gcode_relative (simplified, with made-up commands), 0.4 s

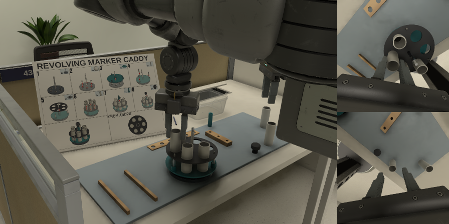R 381 -313 931, 0 0 -100, 75 -66 0, 45. L 471 22 880, 0 0 -100, -87 -50 0, 29. Base. Camera -41 581 1268, 64 -66 -39, -71 -70 3

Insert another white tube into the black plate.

T1 G91 G1 X-16.6 Y-10.8 Z-52.1 A0.0 B-0.1 C0.6 S45.5
T2 G91 G1 X-0.2 Y-0.1 Z-18.0 A0.0 B0.0 C0.0 S21.3
